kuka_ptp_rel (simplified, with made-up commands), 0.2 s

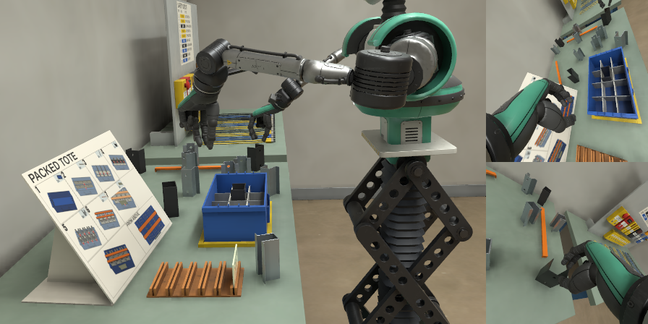R joints 51 101 -78 130 25 -52 91, 384 -433 125, 12 -7 -99, 86 -49 14, 23, tips 15 28 125, 24 66 126, 6 66 126, -10 40 66, -21 39 59. L joints 79 71 -71 99 108 -66 -35, 484 265 264, 1 0 -100, -51 86 -1, 24, tips 15 -27 124, 24 -67 125, 6 -66 125, -10 -40 66, -22 -39 59. Torso joints 358. Base. Camera 329 1396 507, 6 -97 -25, -100 -5 -4

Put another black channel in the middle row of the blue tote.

R: PTP_REL {A1 -0.08, A2 -0.06, A3 -0.08, A4 -0.04, A5 -0.24, A6 -0.06, A7 0.10}
L: PTP_REL {A1 0.01, A2 0.07, A3 0.01, A4 0.14, A5 -0.02, A6 0.02, A7 0.08}
